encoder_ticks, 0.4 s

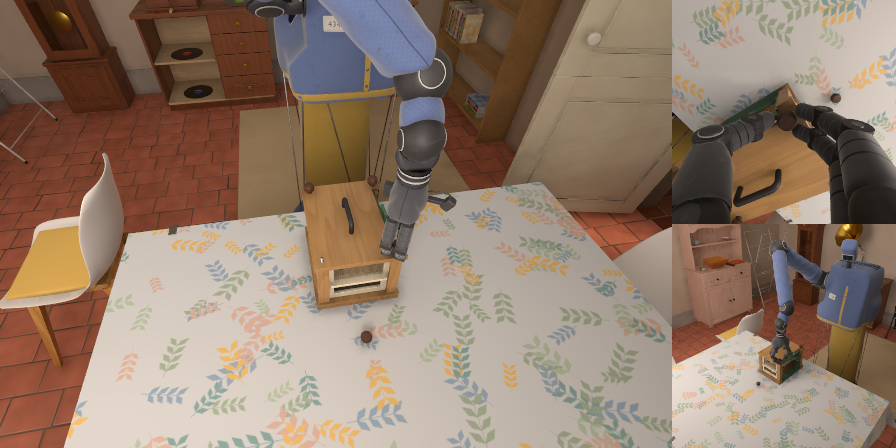R joints 126 6 -142 97 -39 30 -148, 823 -9 200, 0 -1 -100, 83 -55 0, 24, tips 0 -24 175, 15 23 177, -15 22 177. Torso joints 670. Base. Camera 1288 -224 785, -67 11 -73, 16 99 0
3480,2113,428,3147,1602,2384,359,24,0,-24,175,15,23,177,-15,22,177,670,0,0,2048

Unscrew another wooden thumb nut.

3421,2168,536,3131,1467,2342,828,25,0,-25,175,15,23,177,-15,23,176,670,0,0,2048
